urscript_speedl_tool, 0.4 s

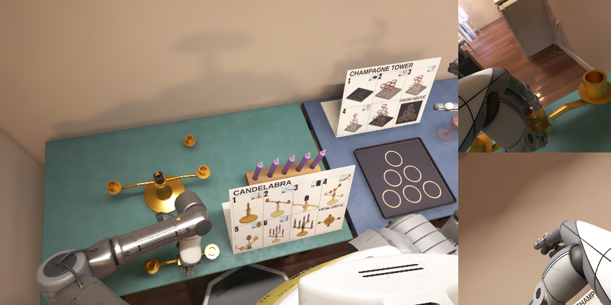R 596 565 495, -86 11 49, 44 -30 85, 104, tips 9 -10 133, 25 112 135, 7 113 135, -11 113 131. L -80 1061 136, -17 98 -4, -23 0 97, 28, tips 15 -29 134, 26 -73 135, 6 -73 135, -11 -46 60. Base. Camera 1123, 6 89 45, 100 -7 0

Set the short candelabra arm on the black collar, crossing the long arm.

speedl(in_tool([0.000, 0.000, 0.000, 0.00, 0.00, 0.00]), a=5) # right
rq_move(0) # right
set_thumb([0.000, 0.000, 0.000]) # right
set_index([0.000, 0.000, 0.000]) # right
set_middle([0.000, 0.000, 0.000]) # right
set_ring([0.000, 0.000, 0.000]) # right
speedl(in_tool([0.026, 0.020, -0.134, 0.10, 0.00, -0.51]), a=5) # left
rq_move(222) # left
set_thumb([0.000, 0.000, 0.000]) # left
set_index([0.000, 0.000, 0.000]) # left
set_middle([0.000, 0.000, 0.000]) # left
set_ring([0.000, 0.000, 0.000]) # left
set_base([0.000, 0.000, 0.000])
